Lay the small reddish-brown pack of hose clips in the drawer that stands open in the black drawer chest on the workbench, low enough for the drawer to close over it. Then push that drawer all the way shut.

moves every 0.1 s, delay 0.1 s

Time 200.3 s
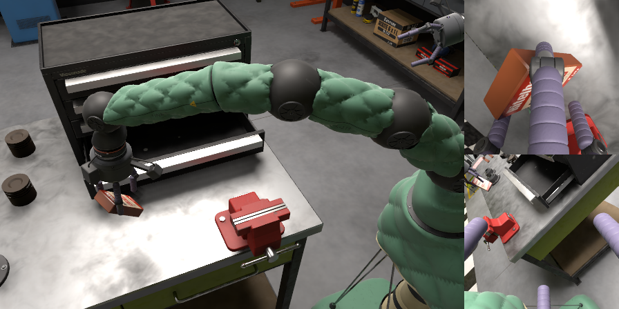C544 R630630494407537493495506600102e719547443 L439667386493600501470497595070e528587373

L534496557520499481500
L535498561520499482500
L537501564520499482500
L539503566519499482500
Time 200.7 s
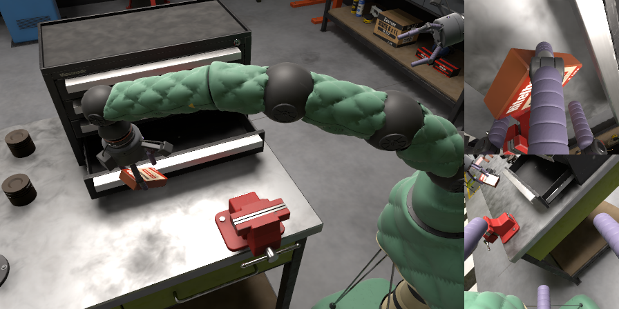C544 R630630494407537493495506600102e719547443 L449667404512597522467483593070e526590376

L539505567518499482500
L539506568518499482500
L538508568517499483500
L537510568516499484500
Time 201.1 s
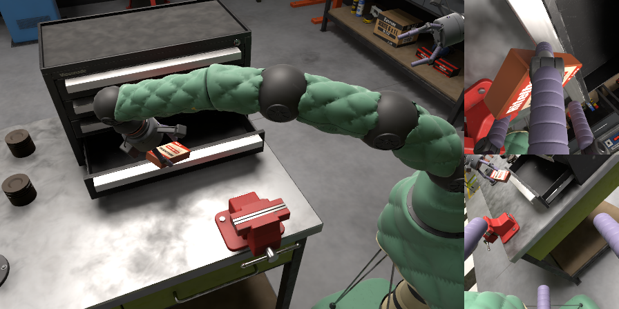C544 R630630494407537493495506600102e719547443 L460669426530586541461472588070e525593380

L536511568515499485500
L535512568514499486500
L532513565513500487500
L527512558509500491500
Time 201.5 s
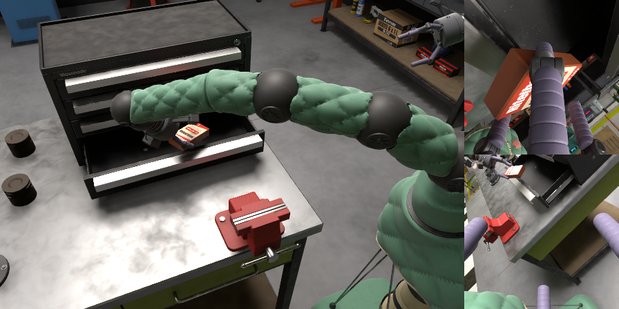C544 R630630494407537493495506600102e719547443 L471673448542573554455465583070e525599387

L521511547
L514506530
L508502515
hold
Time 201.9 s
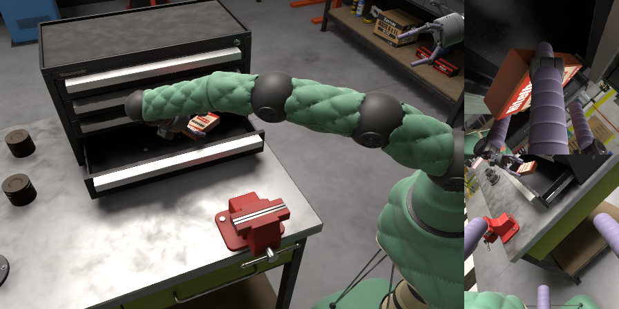C544 R630630494407537493495507600102e719547443 L477676462547567558453463581070e525605394

hold
hold
hold
hold
L502497499
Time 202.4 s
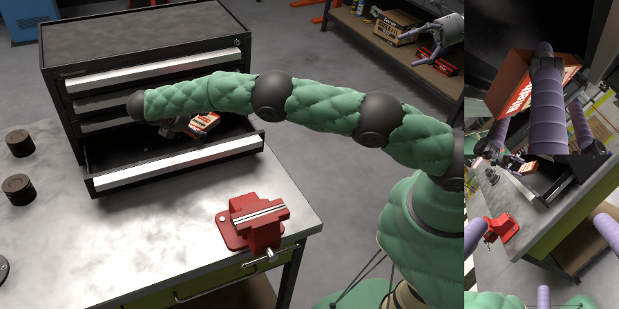C544 R630630494407537493495506600102e719547443 L477677463547567558453463580070e525605395

L503496499
L503496498
hold
L502497499
hold
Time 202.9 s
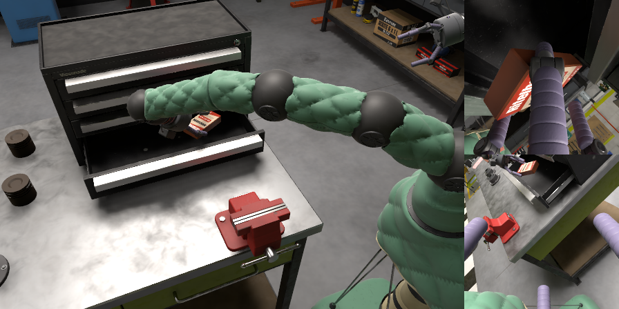C544 R630630494407537493495506600102e719547443 L478676463547567558453463580070e525604395

hold
L504506507
L507515516
L514526528
L520533536
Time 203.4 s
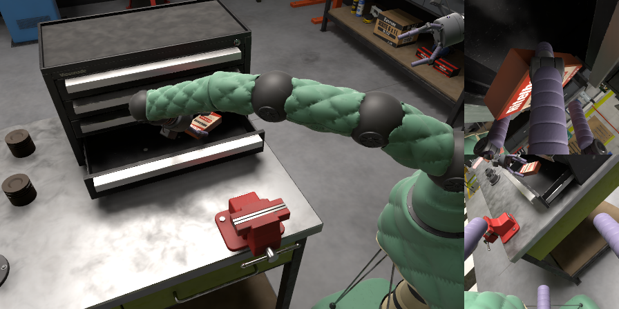C544 R630630494407537493495506600102e719547443 L479679466547567558453463580070e525606396

L526536540
L529537540
L528533535
L524530528
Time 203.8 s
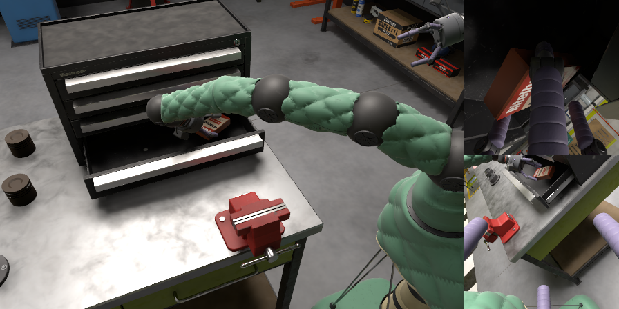C544 R630630494407537493495506600102e719547443 L486691479547567558453464581070e526612403

L518524520
L513520513
L508512507
L505505503
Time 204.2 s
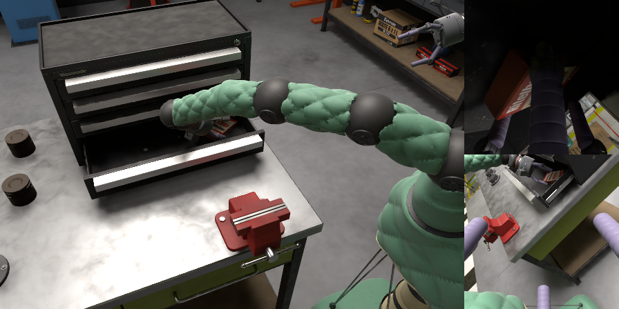C544 R630630494407537493495506600102e719547443 L492700485547567558453463580070e528617408

hold
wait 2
L502500499500500500514
L502500499500500500513
hold
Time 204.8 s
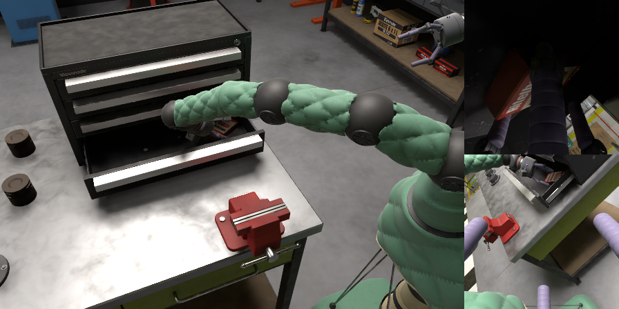C544 R630630494407537493495506600102e719547443 L492701486547567558453463580070e528618408

hold
hold
hold
L501498499
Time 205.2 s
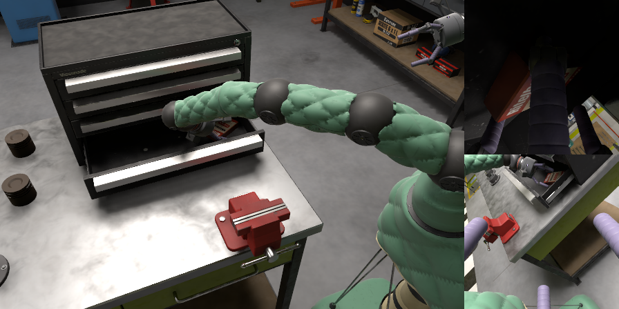C544 R630630494407537493495506600102e719547443 L492701486547567558453463580082e528618408

hold
hold
L497489494
L492479487
L483467477
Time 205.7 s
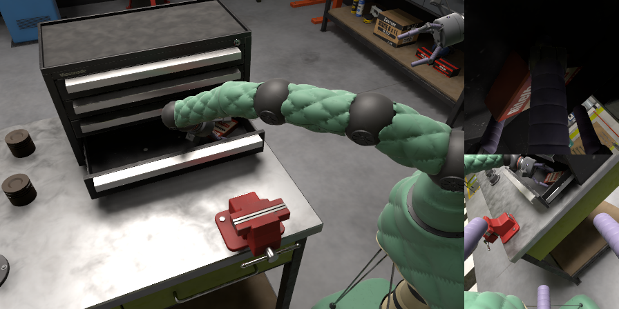C544 R630630494407537493495506600102e719547443 L492701486547567558453463580083e528618408

L477460468
L474456460499498503500
L474455455497496507470
L479456450495494511500
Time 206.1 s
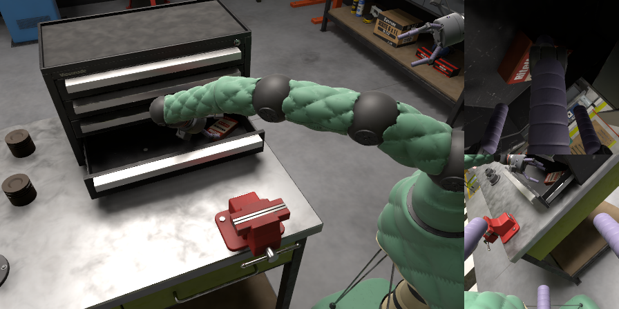C544 R630630494407537493495506600102e719547443 L485690477546567558453463580083e526611402

L484461445493493514460
L489470439492492516460
L491478434491491517460
L493489431491491517460
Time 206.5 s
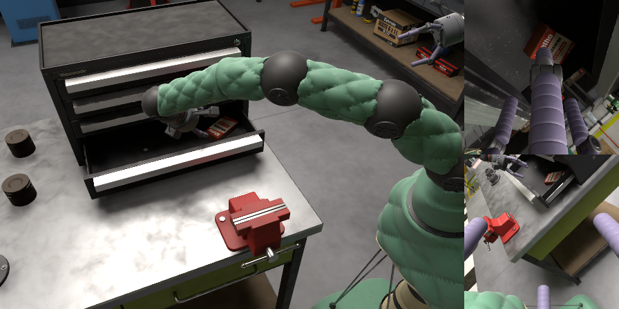C544 R630630494407537493495506600102e719547443 L478677457529578556452461578039e532586388

L494498430491491517469
L495508431491491517500
L495517434491491518500
L494528442491491518500
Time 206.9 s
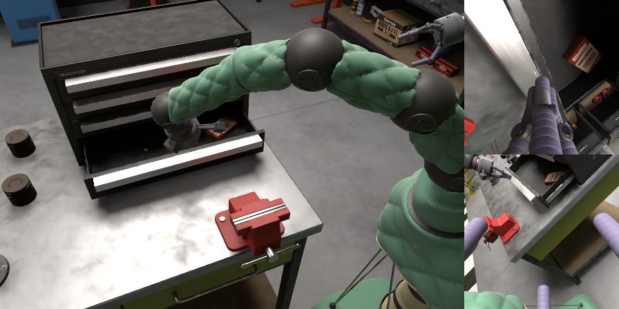C544 R630630494407537493495506600102e718547443 L476676438510585551451459577002e538576379

L493536454491491518500
L492535477493493514500
L492528497495495509500
L494517506497497505500
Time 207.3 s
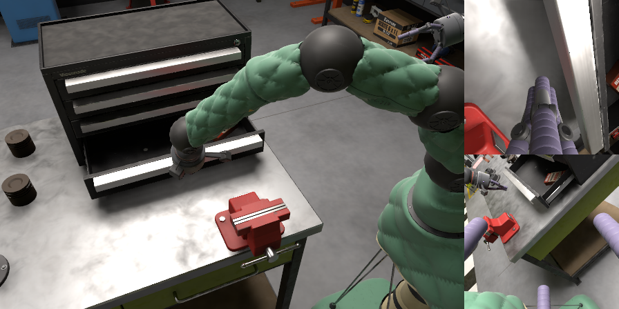C544 R630630494407537493495506600102e718547443 L473687422489589543452457576002e541573373

hold
hold
hold
hold
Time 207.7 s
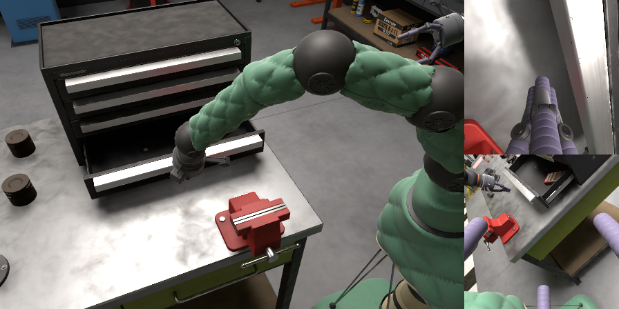C544 R630630494407537493495507600102e718547443 L471692424484590540452457576002e540576375

hold
L498499507
L496499513
L494499519
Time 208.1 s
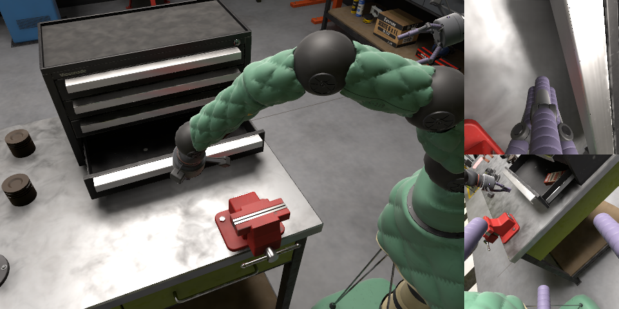C544 R630630494407537493495506600102e718547443 L471692424484590541452457576002e540576375

L492498523
L489497530
L487498536
L483498545
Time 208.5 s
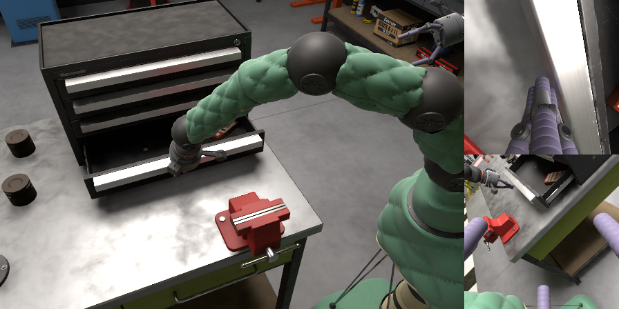C544 R630630494407537493495506600102e718547443 L469692431484590540452457576002e538578379

L481498550
L480498553
L480498554
L480498553
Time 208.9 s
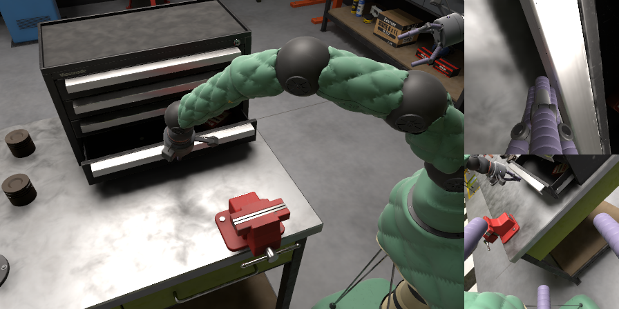C544 R630630494407537493495506600102e718547443 L463692446484590540452458577002e534585387

L480498552
L482498548
L485498542
L488498534
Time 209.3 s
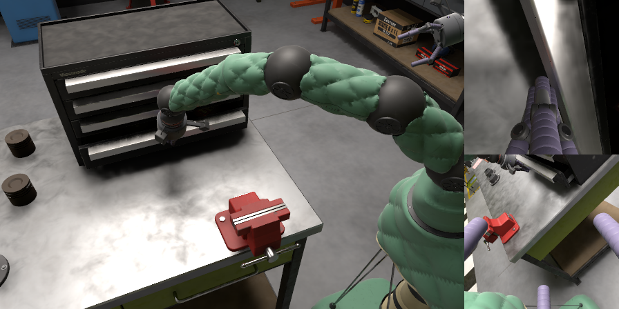C544 R630630494407537493495506600102e718547443 L456692462485590540452458577002e531594397

L491498526
L495498516
L498498507
hold
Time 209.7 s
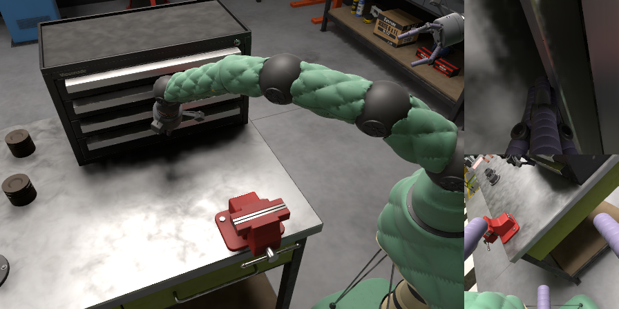C544 R630630494407537493495506600102e719547443 L452692471485590540452458577002e530601404

hold
hold
hold
L503496493
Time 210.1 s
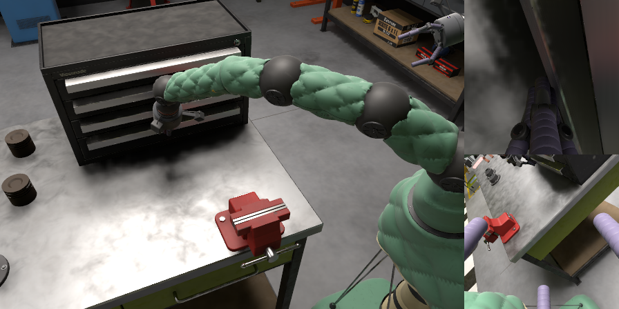C544 R630630494407537493495506600102e718547443 L452692471485590540452458577002e529602404

L508494481501500501534
L515486465
L521477451500500500540
L522465447500500500540
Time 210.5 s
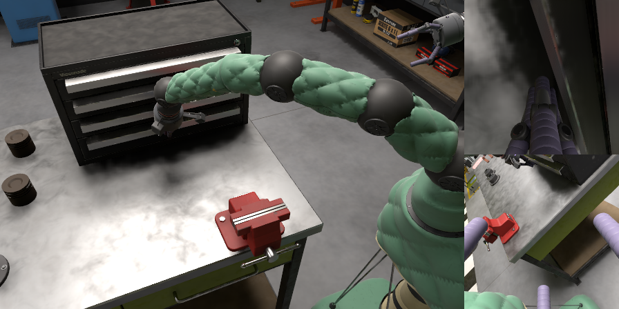C544 R630630495407537493495507600102e718547443 L454691468484590540452457577003e530597401

L521459450500500500540
R502499500 L518461460500500499540
L514466470500500499540
L509477481500500499537
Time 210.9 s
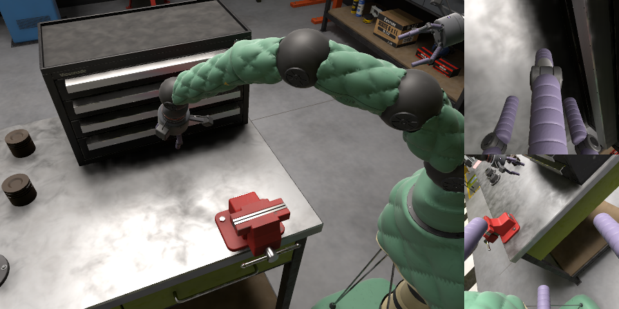C544 R630630494407537493495506600102e719547443 L461678451483590541452456576074e537578387

hold
L503494496
hold
hold
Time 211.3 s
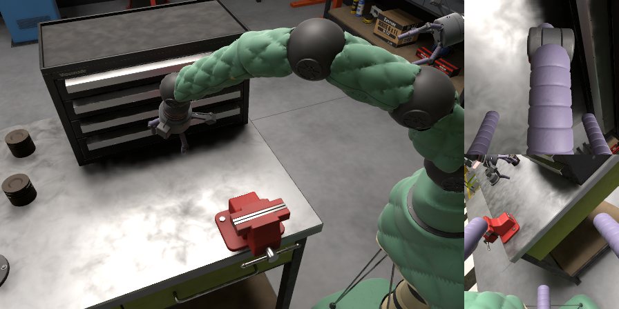C544 R630630494407537493495506600102e718547443 L462675447484590541452457576102e538576386

hold
hold
hold
hold
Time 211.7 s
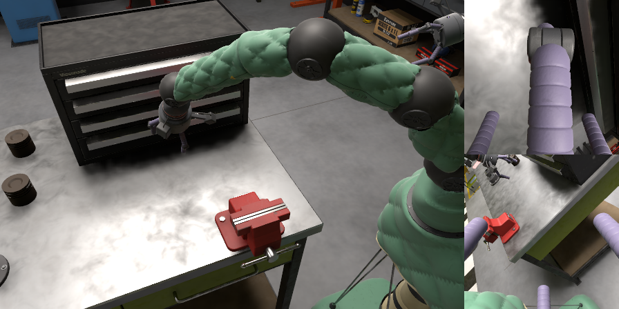C544 R630630494407537493495506600102e719547443 L462674447484590541452457576102e538575386

hold
hold
hold
hold
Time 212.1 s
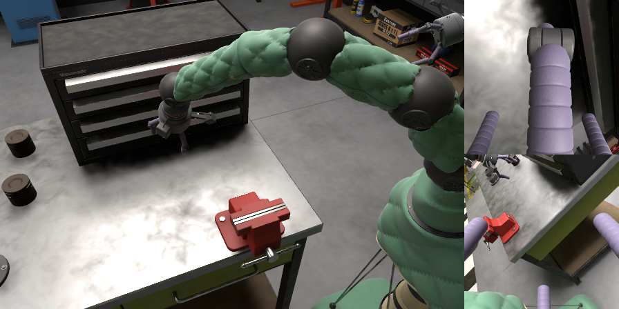C544 R630630494407537493495506600102e719547443 L462674447484590541452457576102e538575386

done
